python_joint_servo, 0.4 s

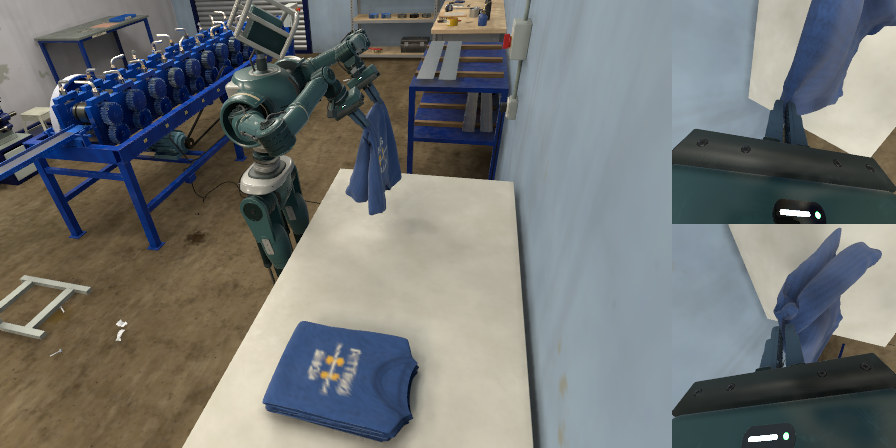R joints 105 49 -78 130 -98 80 -11, 420 -105 1243, 54 27 -79, -83 0 -56, 6. L joints 112 39 -84 126 -99 89 -4, 427 92 1246, 57 -9 -82, -82 0 -57, 5. Torso joints 508. Base. Camera 732 -1440 1817, -26 77 -58, 96 27 -7
right.servo_j([1.833, 0.863, -1.363, 2.273, -1.719, 1.397, -0.194])
right.gripper.move(0.006)
left.servo_j([1.957, 0.679, -1.475, 2.194, -1.729, 1.546, -0.068])
left.gripper.move(0.005)
torso.move(0.508)
base.move(0.000, 0.000, 0.000)

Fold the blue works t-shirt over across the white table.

right.servo_j([1.833, 0.864, -1.363, 2.274, -1.719, 1.397, -0.194])
right.gripper.move(0.007)
left.servo_j([1.958, 0.678, -1.474, 2.194, -1.730, 1.546, -0.065])
left.gripper.move(0.000)
base.move(0.000, -0.025, 0.000)
